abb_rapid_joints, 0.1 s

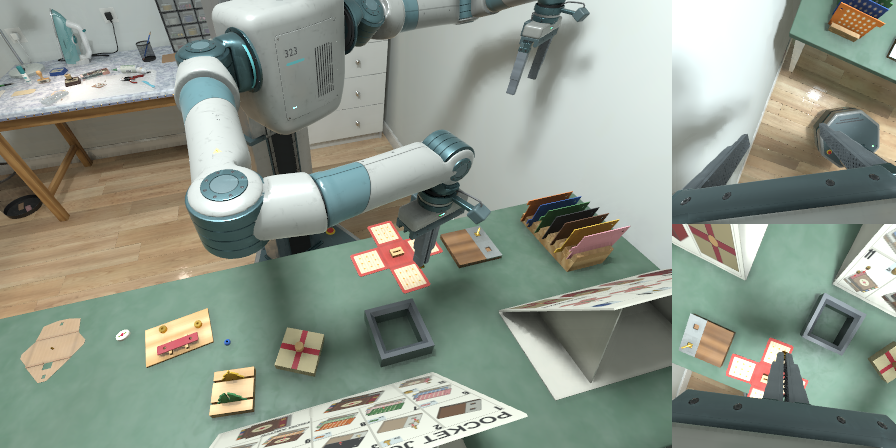R joints 86 31 -91 103 -93 89 86, 587 -117 123, -1 0 -100, -23 -97 1, 3. L joints 47 80 -27 110 91 -111 26, 453 552 244, 0 0 -100, 0 -100 0, 128. Torso joints 705. Base. Camera 804 -549 707, -52 46 -72, 70 71 -4
T_ROB_R: MoveAbsJ [86.5,30.5,-90.7,103.4,-93.4,88.5,86.1], vmax, fine, tool0;
T_ROB_R: g_MoveTo 3.2;
T_ROB_L: MoveAbsJ [46.9,80.3,-26.9,110.1,90.6,-111.3,26.1], vmax, fine, tool0;
T_ROB_L: g_MoveTo 128.0;
Set_torso [704.5];
Set_base [0.0,0.0,0.0];

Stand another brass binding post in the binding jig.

T_ROB_R: MoveAbsJ [86.3,21.3,-90.3,96.4,-93.7,88.7,89.0], vmax, fine, tool0;
T_ROB_R: g_MoveTo 0.2;
T_ROB_L: MoveAbsJ [46.9,80.4,-26.9,110.1,90.7,-111.3,26.1], vmax, fine, tool0;
